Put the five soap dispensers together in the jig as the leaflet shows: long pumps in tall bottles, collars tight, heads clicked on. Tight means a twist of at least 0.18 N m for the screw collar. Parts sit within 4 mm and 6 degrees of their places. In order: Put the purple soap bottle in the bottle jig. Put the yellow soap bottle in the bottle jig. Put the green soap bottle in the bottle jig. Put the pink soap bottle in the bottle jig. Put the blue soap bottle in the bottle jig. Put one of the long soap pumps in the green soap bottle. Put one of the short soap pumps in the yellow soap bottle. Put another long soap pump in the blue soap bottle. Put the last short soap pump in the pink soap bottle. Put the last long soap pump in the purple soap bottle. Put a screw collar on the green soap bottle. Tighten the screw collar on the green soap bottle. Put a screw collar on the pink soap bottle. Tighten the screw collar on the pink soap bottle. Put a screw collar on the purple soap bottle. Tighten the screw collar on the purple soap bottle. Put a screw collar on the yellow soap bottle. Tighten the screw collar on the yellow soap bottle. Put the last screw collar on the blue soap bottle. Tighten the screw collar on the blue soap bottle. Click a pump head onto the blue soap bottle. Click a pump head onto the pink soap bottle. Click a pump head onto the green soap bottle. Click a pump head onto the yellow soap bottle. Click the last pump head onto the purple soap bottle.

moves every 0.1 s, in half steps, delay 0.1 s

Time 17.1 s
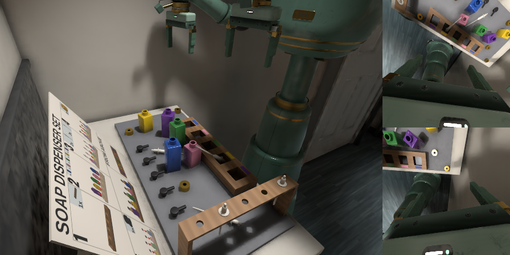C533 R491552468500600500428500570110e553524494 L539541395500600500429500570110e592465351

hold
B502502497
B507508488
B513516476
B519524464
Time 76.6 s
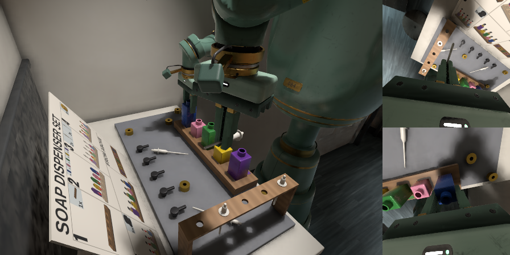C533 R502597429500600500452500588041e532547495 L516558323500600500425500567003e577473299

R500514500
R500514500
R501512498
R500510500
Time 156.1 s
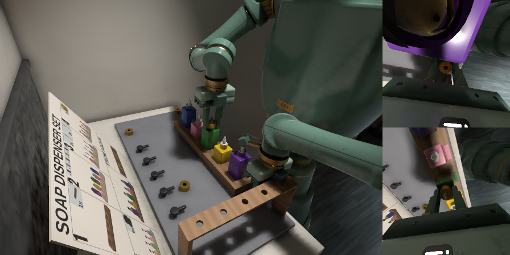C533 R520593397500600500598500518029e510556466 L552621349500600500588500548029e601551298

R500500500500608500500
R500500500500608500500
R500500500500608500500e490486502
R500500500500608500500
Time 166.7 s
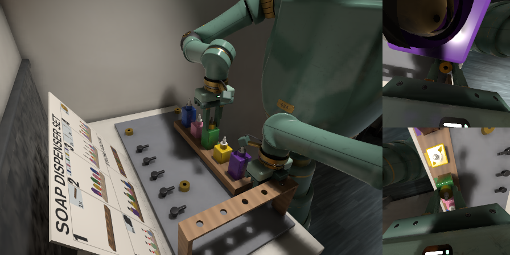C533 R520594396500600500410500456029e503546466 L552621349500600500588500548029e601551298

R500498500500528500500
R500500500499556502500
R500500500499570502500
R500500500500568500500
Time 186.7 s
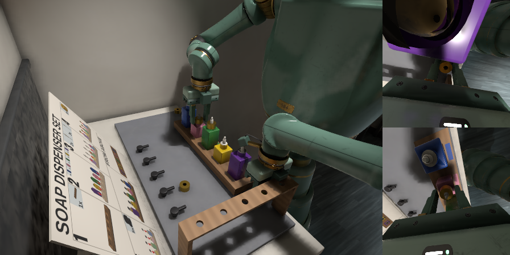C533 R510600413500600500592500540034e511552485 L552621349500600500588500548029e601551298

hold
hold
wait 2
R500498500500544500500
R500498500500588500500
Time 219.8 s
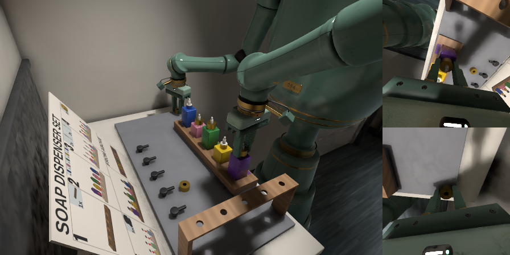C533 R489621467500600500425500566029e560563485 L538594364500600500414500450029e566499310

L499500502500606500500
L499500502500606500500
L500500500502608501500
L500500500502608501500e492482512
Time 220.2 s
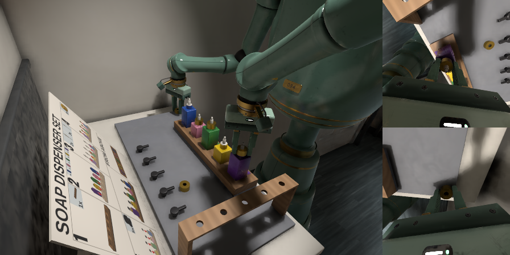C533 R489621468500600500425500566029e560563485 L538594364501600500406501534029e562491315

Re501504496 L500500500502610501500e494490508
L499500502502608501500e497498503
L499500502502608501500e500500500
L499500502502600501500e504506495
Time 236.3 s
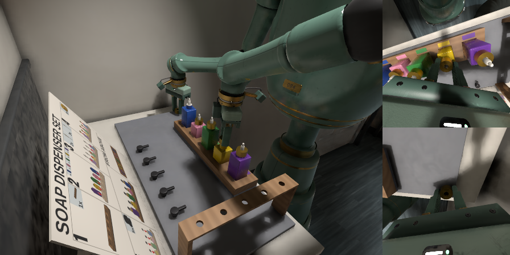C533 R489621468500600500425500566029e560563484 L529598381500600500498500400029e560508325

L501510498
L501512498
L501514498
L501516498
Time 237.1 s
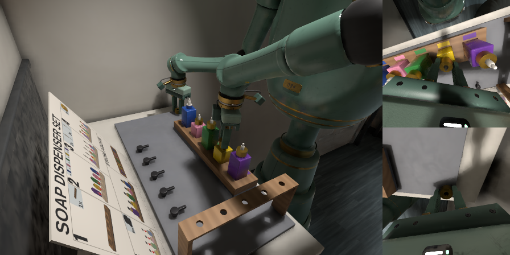C533 R489621468500600500425500566029e560563484 L529600381500600500498500400029e560510325

hold
L500504500500500500515
L500500500500500500511
hold
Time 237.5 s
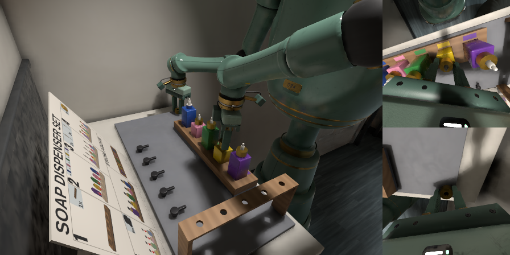C533 R489621468500600500425500566029e560563484 L529600381499600500497500400043e560510325

L500496500500494500500
L500498500500458500500
L500500500500416500500
L503500500498396499500e510522495
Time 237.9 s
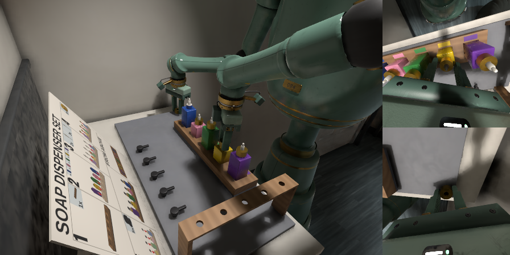C533 R489621468500600500425500566029e560563484 L528600381499600500518500402040e561512324

L503500500500392500500
L502500501500392500500
L500500500500392500500
L500500500500394500500
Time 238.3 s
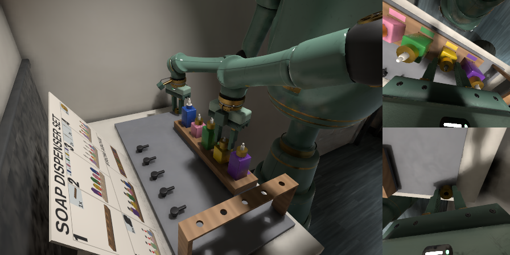C533 R489621468500600500425500566029e560563484 L528600380500600500582500443040e564518323

L500500500500400500500
L501500498500436500500
L501500498500476500500
hold
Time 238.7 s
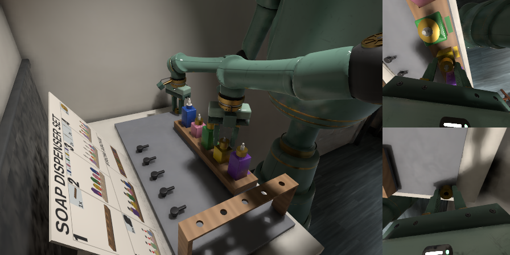C533 R489621468500600500425500566029e560563484 L528600380500600500600500497040e566522322

hold
L502498501500502500460
hold
L502500501500500500500
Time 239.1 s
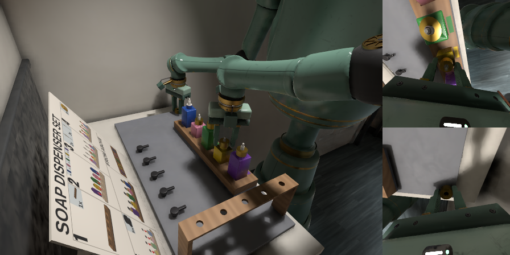C533 R489621468500600500425500566029e560563484 L528600380500600500600500497029e566522322

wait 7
L502502501
L502504501500508500500
L502504501500544500500
L502504501500586500500
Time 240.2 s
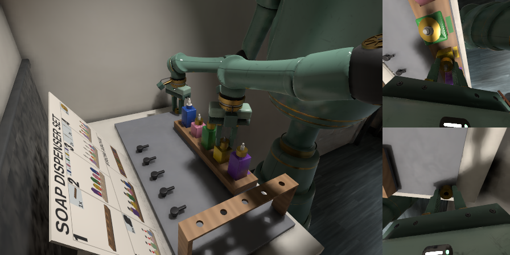C533 R489621467500600500425500566029e560563484 L529600380500600500600500492029e565521323

L500504500500606500500
L500504500500612500500
L500504500500612500500
L502504501500612500500
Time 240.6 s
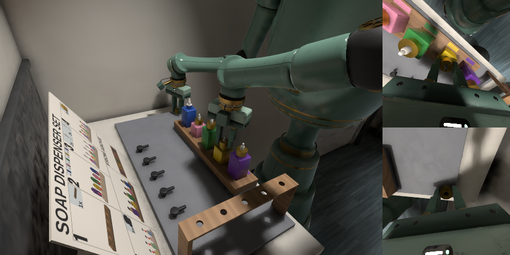C533 R489621468500600500425500566029e560563484 L529600381500600500567500426029e562514323

L502504501500612500500
L500504500500612500500
L500504500500612500500
L500504500500612500500
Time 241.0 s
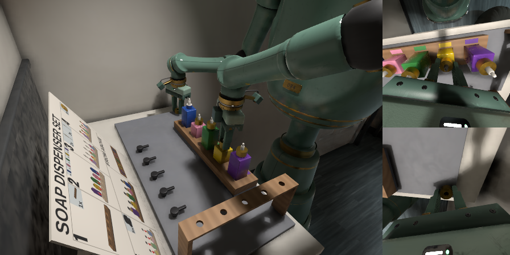C533 R489621468500600500425500566029e560563484 L529600381500600500494500400029e559508325

L500504500500614500500
L500504500500612500500
L500504500500612500500
L500504500500612500500
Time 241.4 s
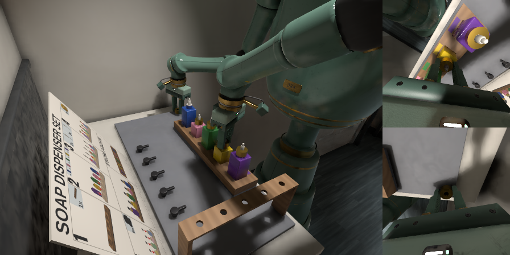C533 R489621468500600500425500566029e560563484 L529600381500600500423500436029e557503328

L500504500500612500500
L500504500500612500500
L500504500500612500500
L500504500500614500500
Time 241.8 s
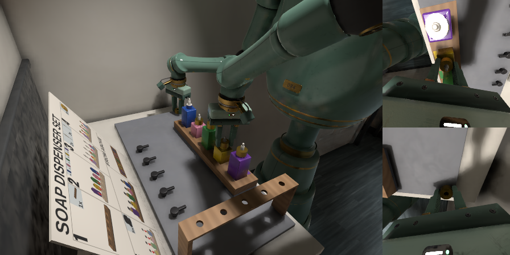C533 R489621468500600500425500566029e560563484 L529600380500600500401500511029e555499331

L500504500500612500500e498498506
L500504500500612500500
L500504500500612500500e503508497
L500504500500612500500
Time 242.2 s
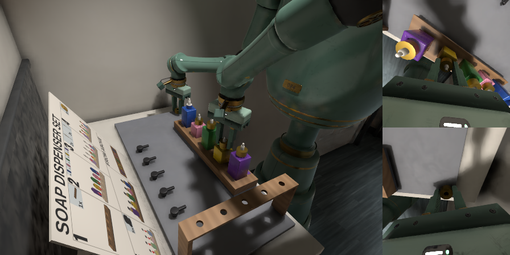C533 R489621468500600500425500566029e560564484 L529600380500600500431500573029e554498332

L500504500501612498500e503508497
L500504500500612500500
L500504500500612500500
L500504500500604500500
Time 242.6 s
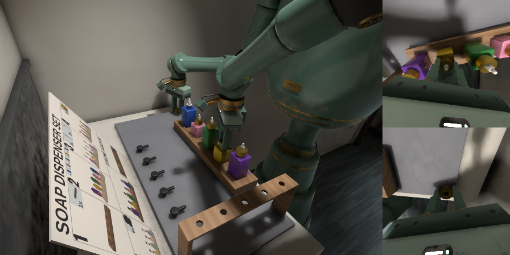C533 R489621468500600500425500566029e560563484 L529600380500600500515500599029e554497333

L500504500500566500500
L500504500500526500500
hold
hold
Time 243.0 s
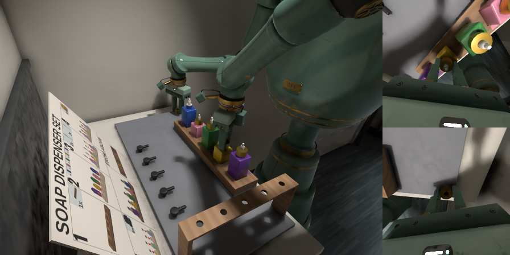C533 R489621468500600500425500566029e560563484 L529600380500600500552500585029e554496334

L500504500500502500514
L500504500500502500511
hold
hold
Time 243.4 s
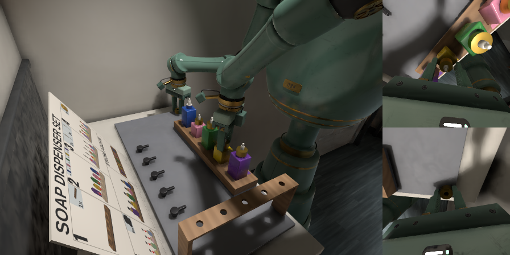C533 R489621468500600500425500566029e560563484 L529601380500600500553500585041e554496334

L500498500500492500500
L500498500500456500500
L500500500500416500500e506518484
L503500500500396500500
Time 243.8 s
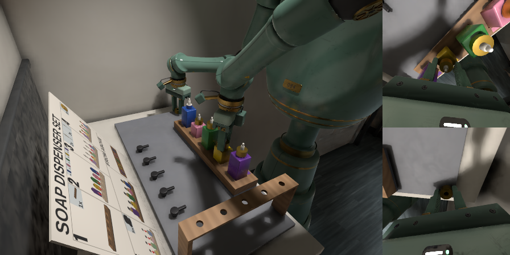C533 R489621468500600500425500566029e560564484 L529601380500600500534500594040e554498333

L503500500500392500500
L500498500500392500500
L500498500500392500500
L502498501500392500500
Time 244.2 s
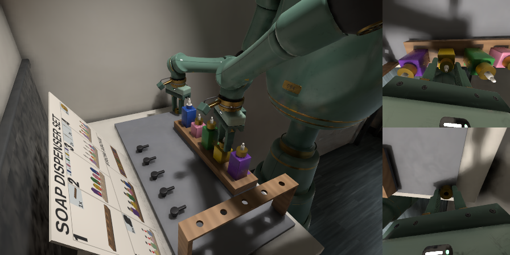C533 R489621468500600500425500566029e560564484 L529601380501600500457500590040e556502330

L502500501499392502500
L502500501499394502500
L500498500502392501500
L500500500502392501500
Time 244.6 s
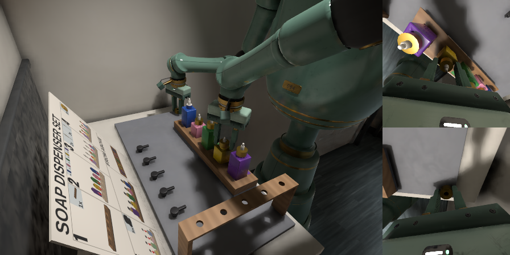C533 R489621468500600500425500566029e560564484 L529601380500600500406500534040e558506327

L500500500500392500500e516530487
L500500500500394500500
L500500500500394500500
L500500500500394500500
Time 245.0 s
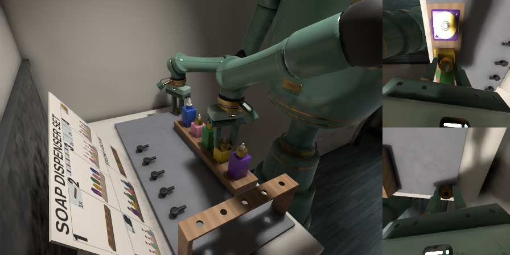C533 R489621468500600500425500566029e560563484 L529601381500600501409500458040e561512324

L500498500499392502500
L502500501499392502500
L500500500500392500500
L500500500500392500500
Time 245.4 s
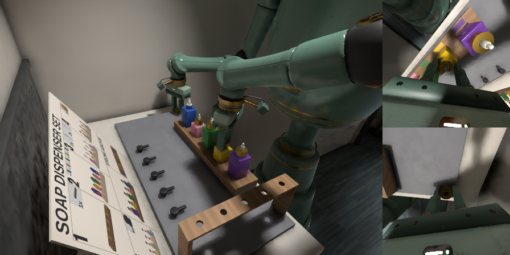C533 R489621468500600500425500566029e560563484 L529601381500600500457500410040e563516323

L500500500500392500500
L502500501500394500500
L500500500500392500500
L500500500500394500500
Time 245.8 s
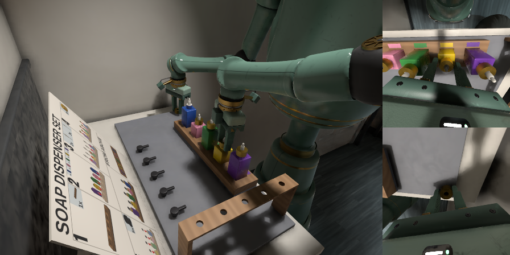C533 R489621468500600500425500566029e560563484 L529601381500600500542500409040e568525322

L500500500500394500500e509516502
L500500500498392499500e502504501
L500498500498400499500e494496500
L502498501500436500500
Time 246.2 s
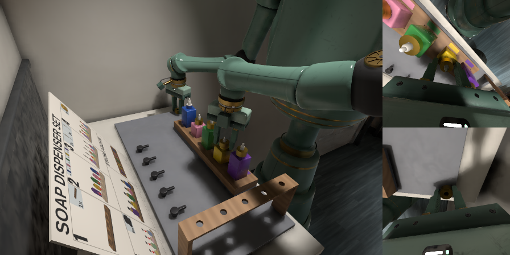C533 R489621468500600500425500566029e560564484 L528601380500600500594500465040e568527323

hold
L501500498500496500500
hold
L500500500500500500460
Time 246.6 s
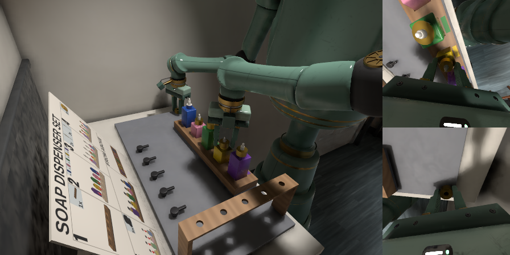C533 R489621468500600500425500566029e560564484 L528601380500600500599500484040e569527323

hold
hold
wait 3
L502500501500544500500
L502500501500588500500
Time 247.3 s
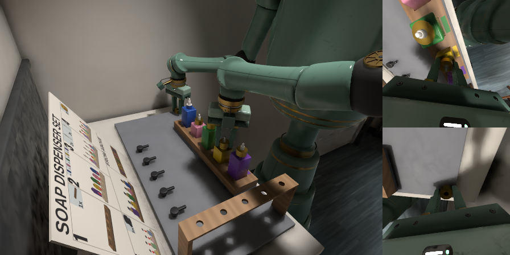C533 R489621468500600500425500566029e560564484 L528601380500600500599500484029e569527323

L500500500500606500500
L500500500500608500500
L500500500500608500500
L500500500500608500500
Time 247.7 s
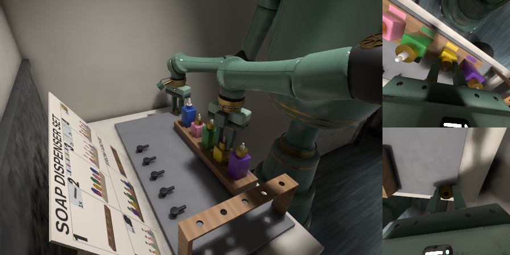C533 R489621468500600500425500566029e560564484 L529601381500600500558500418029e564519323

L500500500500606500500
L500500500502608501500
L500500500502608501500
L499500502500608500500
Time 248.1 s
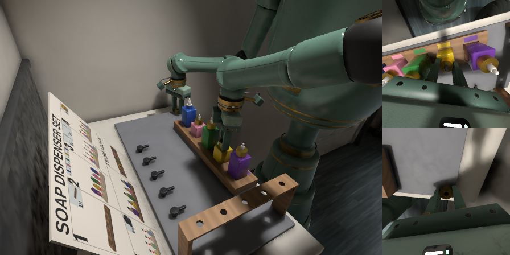C533 R489621468500600500425500566029e560564484 L529601381500600500483500401029e561513324

L500500503500608500500
L500500503502608501500
L502500501502608501500
L499500502500608500500
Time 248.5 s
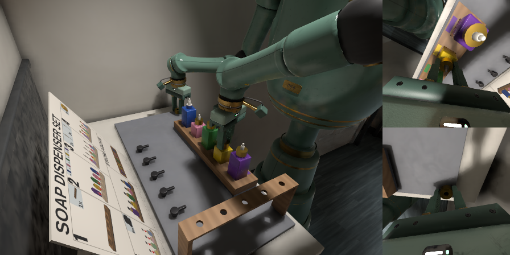C533 R489621467500600500425500566029e560564484 L529601381500600500418500442029e558507327

L499500502500608500500
L500500500500608500500
L500500500502608501500
L500500500502608501500
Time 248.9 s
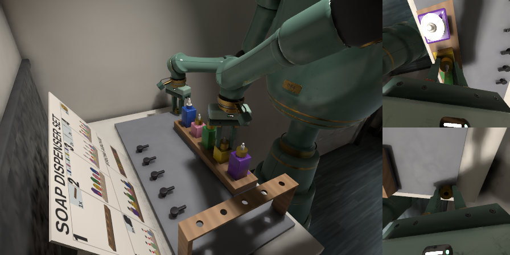C533 R489621467500600500425500566029e560564484 L529601380500600500401500516029e556502329

L499500502500608500500
L499500502500606500500
L500500500500608500500e498494506
L502500501502608501500
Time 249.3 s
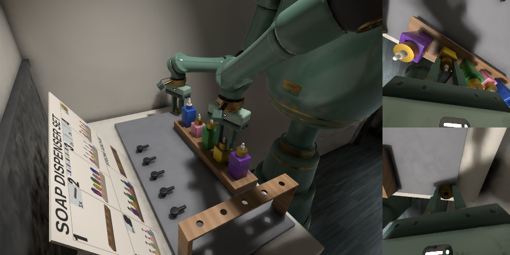C533 R489621468500600500425500566029e560564484 L529601380501600500442500581029e555499332

L502500501500608500500e501502498
L499500502500608500500e501504498
L500500500500608500500
L500500500500600500500
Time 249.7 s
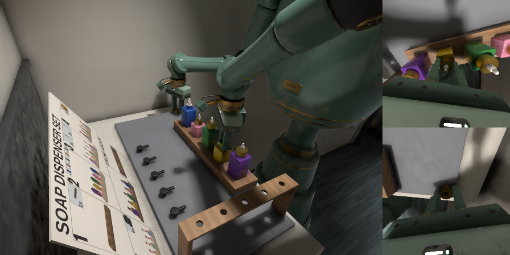C533 R489621468500600500425500566029e560563484 L529601380500600500517500599029e555499332

L502500501500564500500
L499500502500526500500
hold
hold
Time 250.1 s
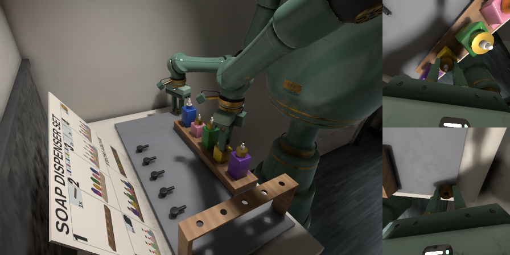C533 R489621468500600500425500566029e560563484 L529601380500600499553501585029e554497334

L502500501502498501515
L502500501502500501511
L500500500500492500500
L500500500500456500500
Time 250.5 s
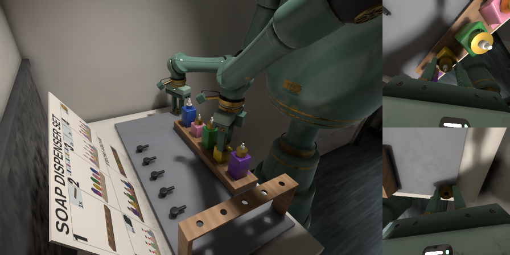C533 R489621468500600500425500566029e560563484 L529601380500600500552500585040e554497333

L500500500500416500500
L501500498500396500500
L501498498500392500500
L500498500500392500500
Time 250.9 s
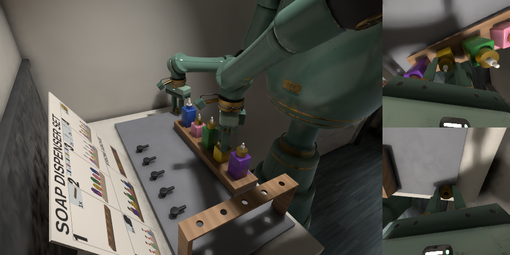C533 R489621468500600500425500566029e560563484 L529601380500600500495500600040e555500331

L502500501500392500500
L500500500500394500500e513526482
L501500498502394501500
L500500500499392502500
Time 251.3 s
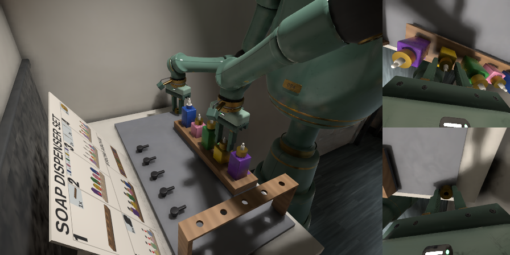C533 R489621468500600500425500566029e560563484 L529601380501600500426500567040e558505328

L500500500500392500500
L502500501500394500500
L500498500500394500500
L502500501500392500500
